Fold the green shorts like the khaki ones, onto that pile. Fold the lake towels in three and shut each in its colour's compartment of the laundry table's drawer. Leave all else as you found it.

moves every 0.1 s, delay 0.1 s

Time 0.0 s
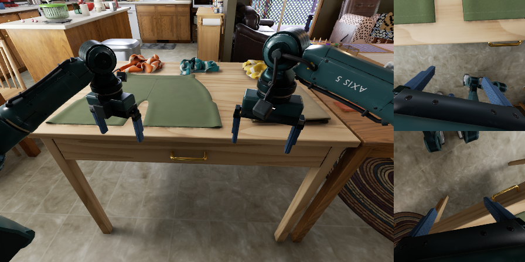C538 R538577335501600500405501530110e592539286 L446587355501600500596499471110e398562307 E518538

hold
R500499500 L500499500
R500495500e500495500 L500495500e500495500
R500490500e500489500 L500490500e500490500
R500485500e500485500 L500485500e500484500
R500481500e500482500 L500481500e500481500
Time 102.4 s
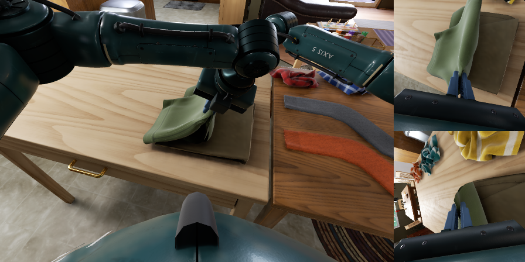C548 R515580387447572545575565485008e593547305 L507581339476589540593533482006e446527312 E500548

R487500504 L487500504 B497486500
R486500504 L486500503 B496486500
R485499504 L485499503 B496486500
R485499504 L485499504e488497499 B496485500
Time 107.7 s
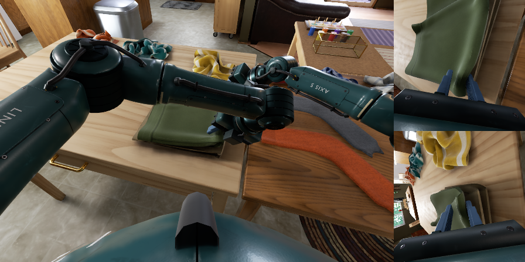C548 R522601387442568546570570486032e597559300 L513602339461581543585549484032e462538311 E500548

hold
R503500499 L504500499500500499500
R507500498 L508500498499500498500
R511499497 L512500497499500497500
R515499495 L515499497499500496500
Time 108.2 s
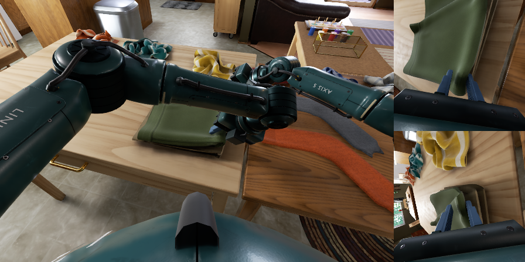C548 R524601387442567546570570486032e598559300 L515602338462583542586548484032e463539311 E500548

R517499494 L518498496499500494500
R518498495 L519498496498499494500
R516497496500499500500 L516498496498499494500
R514496496500499499500 L512497497498500494500
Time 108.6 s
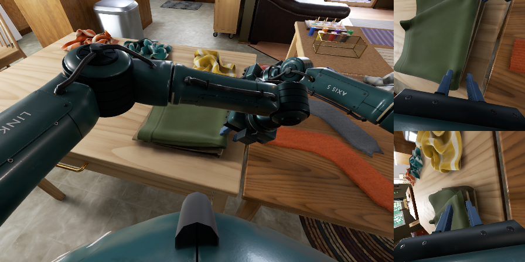C548 R532600385442567546570570486032e603559296 L523601337469586540590540484032e466540310 E500548

R512494496499500497500 L509495498499501494500
R511491497499500496500 L507492498499500493500e495495502
R510489498499500495500 L506488499498500493500e493493503
R509487498499500495500e502493501 L505485499498500494500e493492502
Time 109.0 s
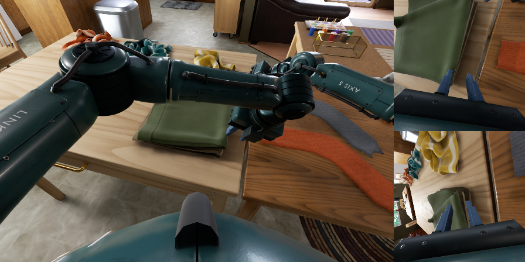C548 R537598383445570545573567486032e606557294 L527599336477590538593531483032e466539310 E500548

R508483498498500494500e503486501 L504483498498500494500
R507481497498500495500 L504480498498500494500
R505479498499500495500 L502479500499500494500
R504483499499500496500 L502482500499500495500
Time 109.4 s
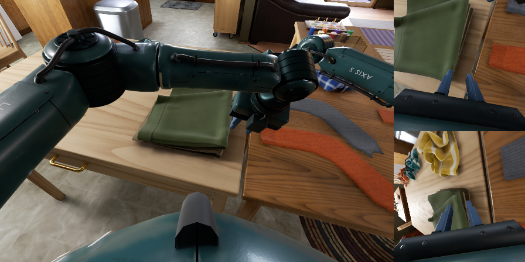C548 R540590382451575543578560484032e608551295 L528591335486592536596522482032e462536311 E500548

R502485500499500497500 L501486500499500496500
R501490500499500498500 L500490500499500498500
R500495500 L500495500
hold
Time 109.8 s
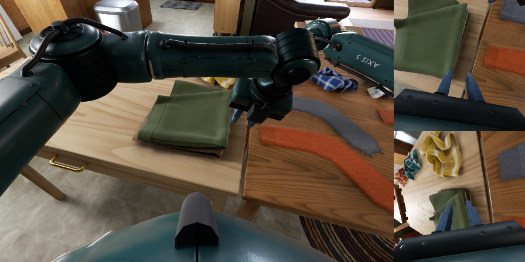C548 R541585382454578543581557484032e607547296 L529585335490593535597517481032e460533311 E500548

L500500500500500500500
hold
R500499500500500499518 L499500500500500499518
R500498501501500498500 L495499501
R499497502502500496500 L489497502499500499500
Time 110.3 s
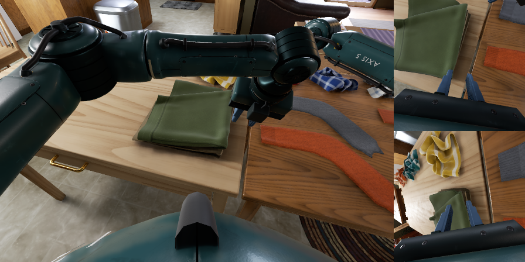C548 R541584382454578543581556484037e607547296 L529585335491593535597516481033e459533311 E500548

R499495503502499493500 L482493503499501499500
R499493504503499491500 L476491504499501498500
R499491506504499489500 L471490505498501497500
R499490506505499487500 L467489505497501497500e462495501
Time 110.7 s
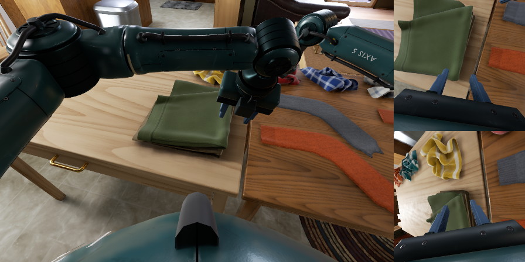C548 R541582383461580545586549486050e605545297 L521582336493594534597514480050e451533313 E500548

R499490507505499487500 L465489504498501497500
R499490507505500487500 L465489503498501496500
R499491508505500486500 L465490504498501496500
R498491508505499486500 L465491504497502497500
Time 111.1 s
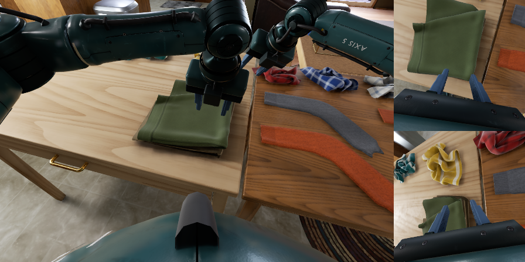C548 R540578386476583551594533490050e601540301 L507577338499595531597508478050e433531312 E500548

R499492507505499487500 L465493503497502498500
R499493507505499487500 L465494502498501497500
R498494508505499487500 L464496502498501497500
R497495508505499487500 L463497503498501497500e465501485
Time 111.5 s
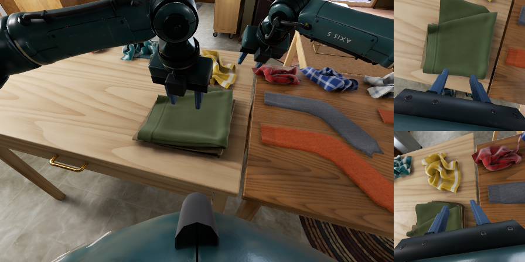C548 R540574389492582557599514494050e596536304 L492574339504596528597503476050e417533308 E500548

R497495508506499491500 L464498503497501498500e467500484
R498495508505498496500 L464499502
R498496508505498499500 L464500501497500501500
R497497508505498500500 L464500501
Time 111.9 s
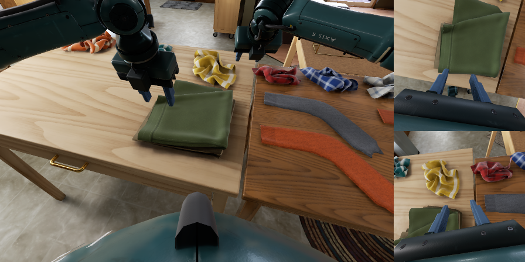C548 R539572393502578563600501496050e592534306 L476573340508597525597498474050e402534301 E500548

R496497508505498500500 L463500500497499501500
R497497509504498500500 L462501499497500501500
R497497509504498500500 L463501499497500501500
R496496509505498500500 L463501498
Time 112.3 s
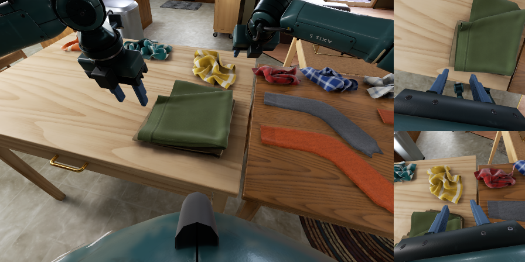C548 R537571397500573568600501499050e591534307 L460573340507598521597499475050e392535293 E500548

R495496508505498500500 L463500498498500501500
R495497508505498500500 L462500497497500501500
R496497509505498500500 L462500496497500501500e482499478
R496498510505498500500 L461500496497500501500e483497477
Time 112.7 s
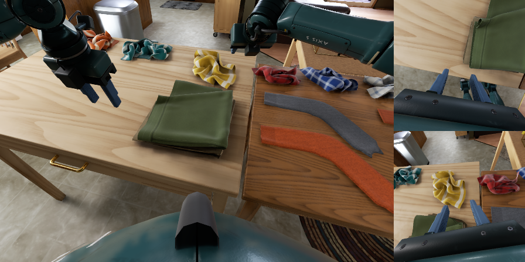C548 R535569400498568573600501502050e590535307 L444574339506598517597499475050e383536284 E500548

R496498510505498500500 L461500496497500501500
R495499510504497500500 L461500496
R495497510505497501500 L461500495498500501500
R495499509505498501500 L461501494497499501500
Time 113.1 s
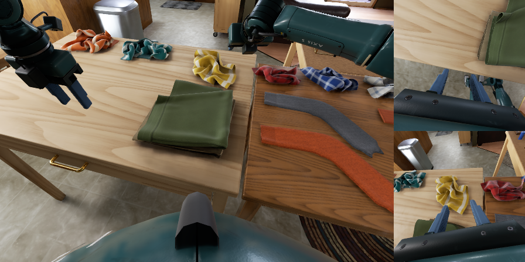C548 R533568405495563578600501506050e588536308 L427573337505599513597498474050e376536274 E500548

R495500509504498500500 L464501495497500501500
R495499508504499500500 L469500496498500501500
R497499506503499500500 L477500496
R498500504502499500500 L484499497499500501500
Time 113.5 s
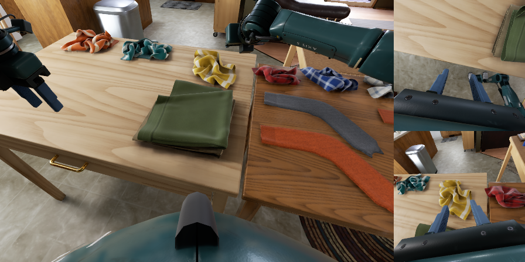C548 R531568408493558581600501508050e587537309 L412574334504599510597498475050e372537266 E500548

L492499499
L497500500
R500500500
hold
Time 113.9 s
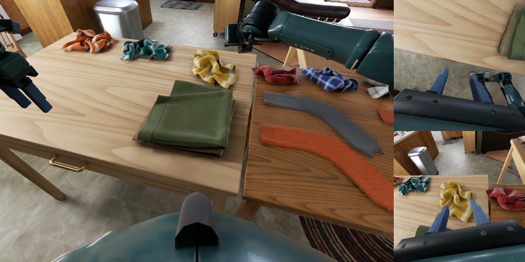C548 R531568409492556582600501509050e586538309 L407574333503600509597499475050e371537264 E500548

hold
B500502499
B501506498
B503511496
B504516495
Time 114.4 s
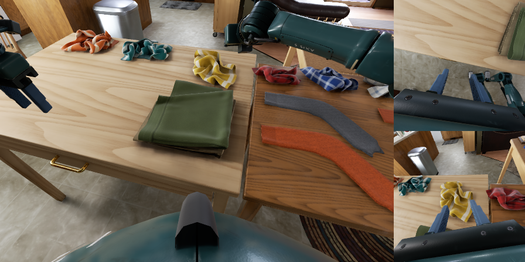C548 R531568410492556582600501509050e586538309 L407574333503600509597499475050e372537264 E500548

B504520494
L500500500 B505523493
B506527491
B506530490
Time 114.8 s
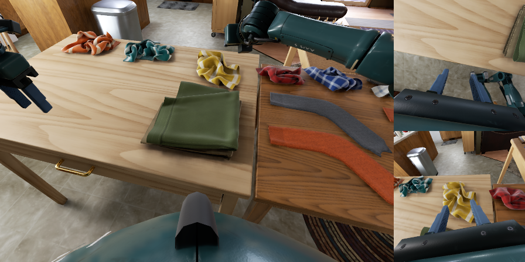C548 R531568410492556582600501509050e587538309 L407574334503600509597499475050e373537264 E500548

B507532489
B508534488
B508536488
B508538488
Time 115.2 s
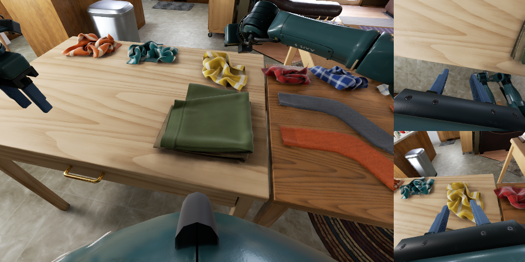C548 R531568409492556582600501509050e587538309 L407574333503600509597499475050e373537263 E500548

B508538488
B508537487
B508537487
B508536488
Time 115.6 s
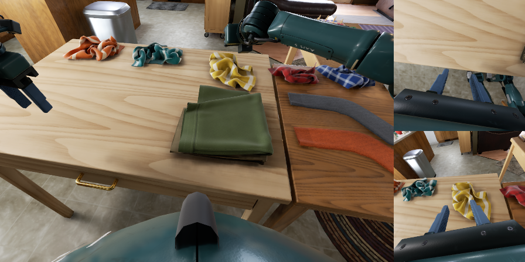C548 R531568409492556582600501509050e587538309 L407574333503600509597499475050e373537263 E500548

B508534489
B507532490
B507530490
B506527491
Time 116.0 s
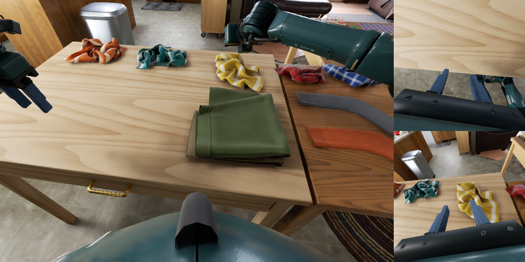C548 R531568409492556582600501509050e587538309 L407574333503600509597499475050e373537264 E500548

B505523492
B504519494
B503515495
B502510497
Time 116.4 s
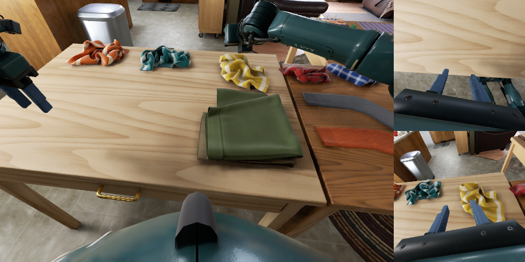C548 R531568409492556582600501509050e587538309 L407574333503600509597499475050e372537264 E500548

B501506498
B502503499
B506506497
B513512493
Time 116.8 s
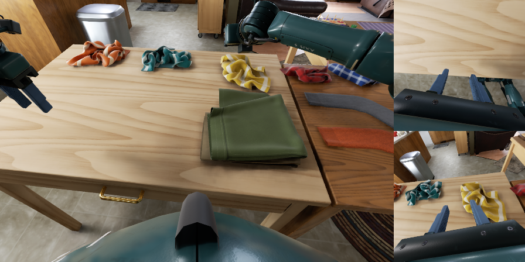C548 R531568410492556582600501509050e586538309 L407574334503600509597499475050e372537264 E500548

B521520489
B528526486
B532531484
B534532483
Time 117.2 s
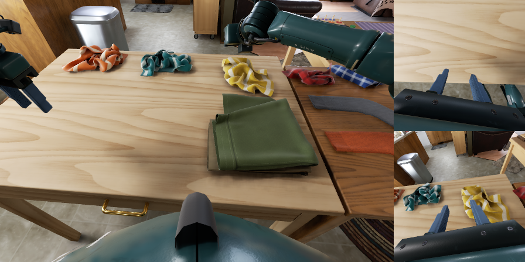C548 R531568409492556582600501509050e587538308 L407574333503600509597499475050e373537262 E500548

B534532483
B532530484
B527526486
B521521489
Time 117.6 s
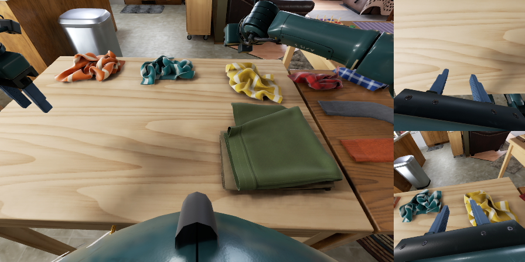C548 R531568409492556582600501509050e587538307 L407574333503600509597499475050e373537262 E500548

B514514492
B507507496
hold
hold
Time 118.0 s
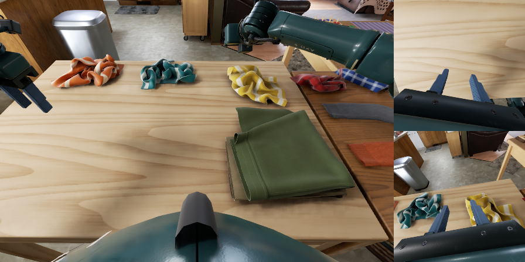C548 R531568409492556582600501509050e586538309 L407574333503600509597499475050e372537264 E500548

hold
hold
R506500498499501500495
R514500496497502500500
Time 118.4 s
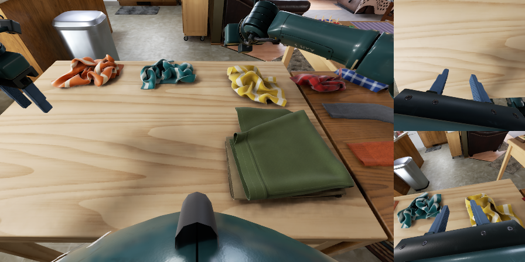C548 R531568409492556582600501509050e586538309 L407574333503600509597499475050e372537264 E500548

R523501494495503500500
R529503493493503500500
R534505491491504501500
R536507490490505501500
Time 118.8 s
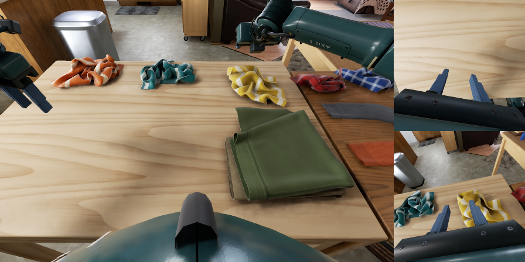C548 R541569407495563577600501505045e591537307 L407574333503600509597499475050e371537264 E500548

R535509490490505500500
R533511490490505500500
R531513491490506500500
R529514491490506501500
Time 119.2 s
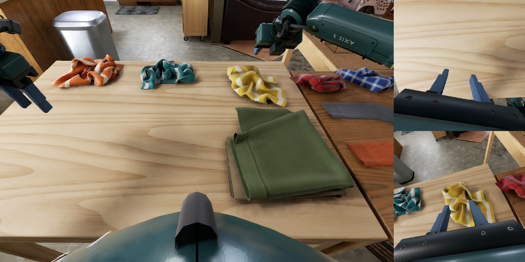C548 R556573402501574567600502497045e597537303 L407574333503600509597499475050e371537264 E500548

R526516491490505501500
R524517491490505500500
R520518491490506500500
R518518491490506500500
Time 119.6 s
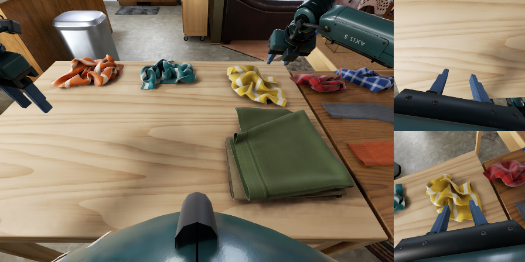C548 R567580399505583556599502488045e600538302 L407574333503600509597499475050e371537264 E500548

R516519492490505501500
R513521492490505501500
R511524493491504501500
R510527493492504502500
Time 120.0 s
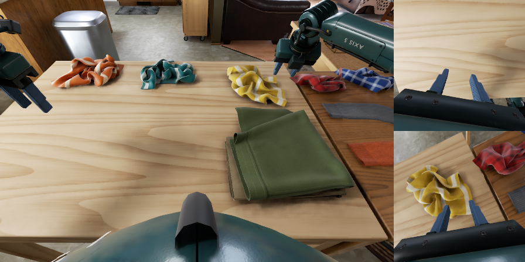C548 R574589395508590542598501480045e599539302 L407574333503600509597499475050e371537264 E500548

R508528493493504502500
R506525493493504501500
R503520495495503501500
R501514498497502501500
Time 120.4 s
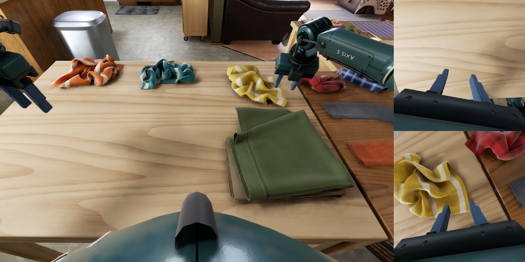C548 R577600392508594532597500475045e597544303 L407574333503600509597499475050e371537264 E500548

R501508499
R500502499499500500500
R500499500
hold
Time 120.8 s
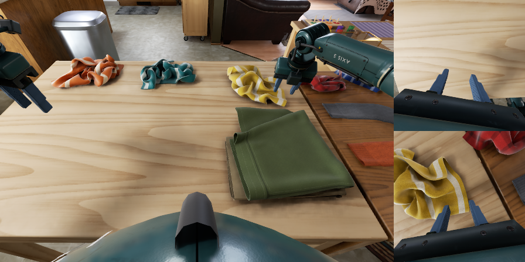C548 R577603392507595530597501474045e596545304 L407574333503600509597499475050e371537264 E500548

hold
R500502500
R500505499
R500508498
R500510498
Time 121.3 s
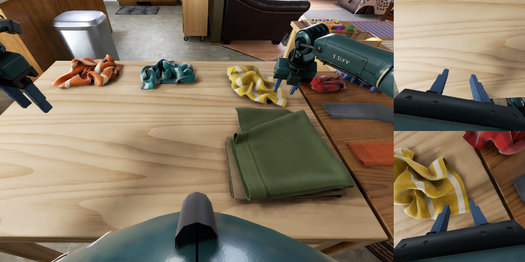C548 R577604392507595530597501474045e595546304 L407574333503600509597499475050e371537264 E500548

R500512497
R500514497
R500513497
R500511498
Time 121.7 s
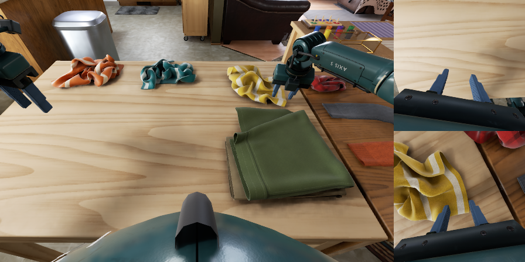C548 R577609391507595530597501474045e596548303 L407574333503600509597499475050e371537264 E500548

R500508499
R500506499
R499503499
hold
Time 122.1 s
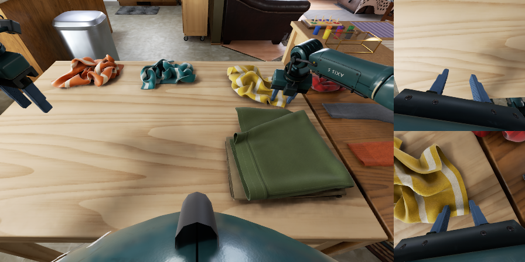C548 R577612390507595530597501474045e596549303 L407574333503600509597499475050e371537264 E500548

hold
hold
R500501500
R500502501
R500503501
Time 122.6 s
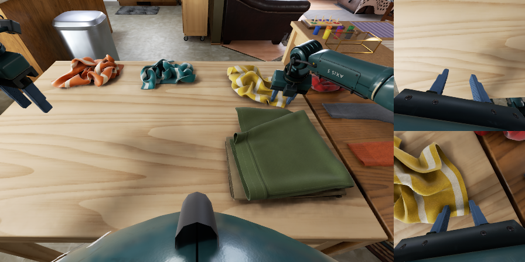C548 R577613390507595530597501474045e596550303 L407574333503600509597499475050e371537265 E500548

R501504501
hold
hold
R500503501
hold
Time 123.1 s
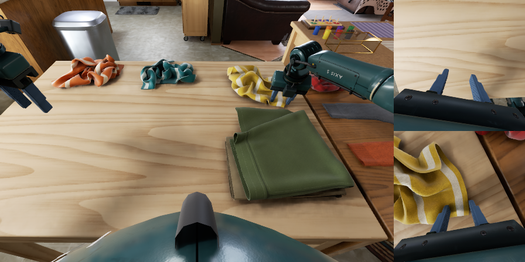C548 R577613390507595530597501474045e596550303 L407574334503600509597499475050e372537265 E500548

hold
R501504500
R500504500500500499493
hold
R499504501500500499490
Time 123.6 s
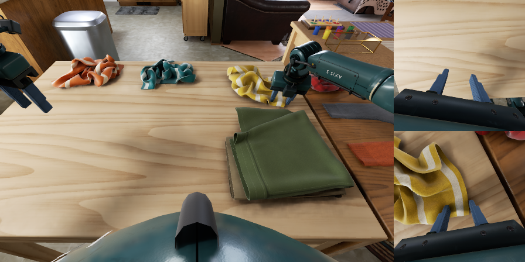C548 R577613391507595530597501474043e596550303 L407574334503600509597499475050e372537265 E500548

R500504501
R500504500499500500493
R499504501
R500504500500500499494
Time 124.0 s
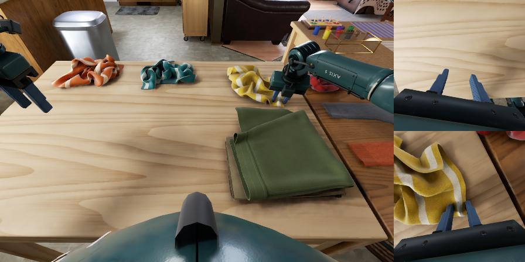C548 R576613391507595530597501474027e595550304 L407574334503600509597499475050e372537265 E500548

R499504500500500499500
R500505500499500499494
R499504500
R500504500500500500494
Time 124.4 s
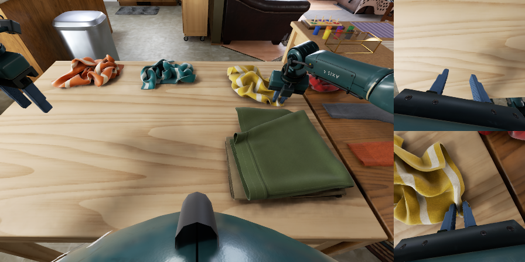C548 R575613391507595530597501474016e594550304 L407574334503600509597499475050e372537265 E500548

R499505500500500500500
R500505500499500499497
R499505500499500499500
R498505500
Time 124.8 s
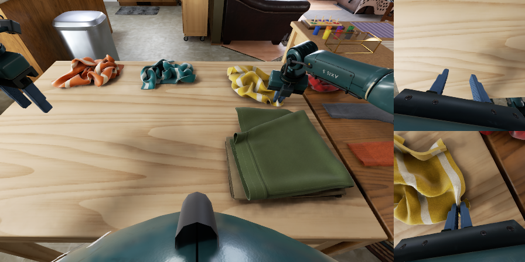C548 R575613392508595530597501474007e594550304 L407574334503600509597499475050e372537265 E500548

R498504500
hold
hold
R499505500
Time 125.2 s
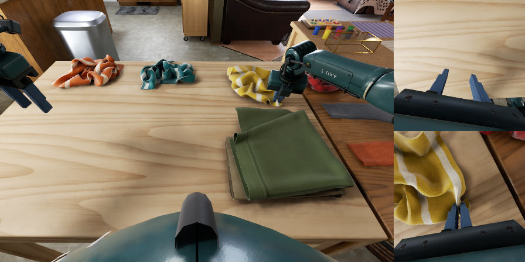C548 R574613392508595530597500474007e594550305 L407574334503600509597499475050e372537265 E500548

hold
R499504500
hold
hold
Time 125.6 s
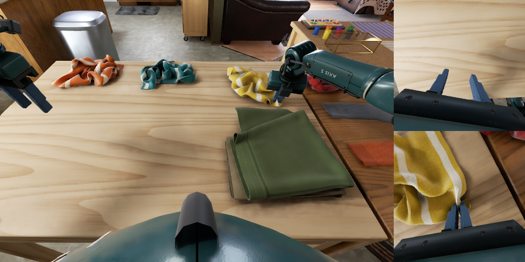C548 R574613392508595530597500474006e594550305 L407574334503600509597499475050e372537265 E500548

hold
R499498501
R498494501
R496487503
R495480504
R495473505
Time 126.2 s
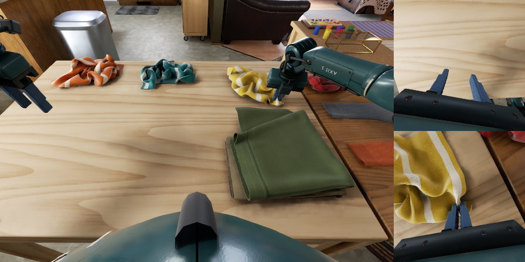C548 R573611392508595530597500474006e593549305 L407574333503600509597499475050e371537264 E500548

R495470505500500501500
R494469506
R494469506
R495472505
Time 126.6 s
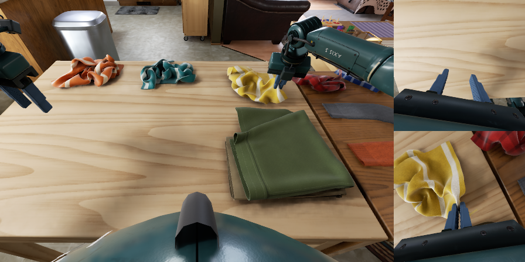C548 R571598394507595530597501474006e591543306 L407574333503600509597499475050e371537264 E500548

R496477504
R498483504
R498488503
R499493502
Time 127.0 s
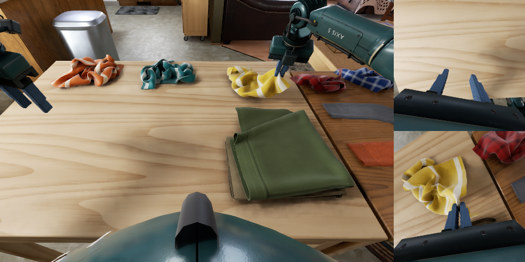C548 R570588396507595530597501474006e588539308 L407574333503600509597499475050e371537264 E500548

hold
hold
hold
hold
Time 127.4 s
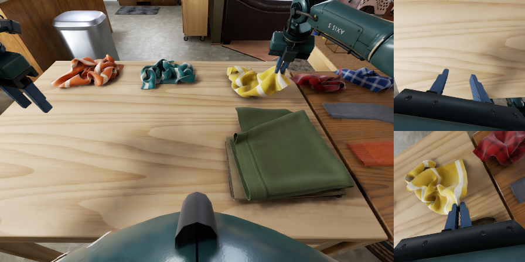C548 R569586397507595530597501474006e587538308 L407574333503600509597499475050e371537264 E500548

hold
hold
hold
R498494501501500500500
R497488503502499499500
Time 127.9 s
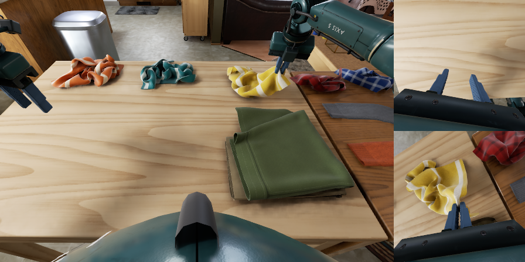C548 R569586397507595530597501474006e587538308 L407574333503600509597499475050e371537264 E500548

R495479505504498499500
R493473507506498499500
R492466508507498498500
R490463508508497498500
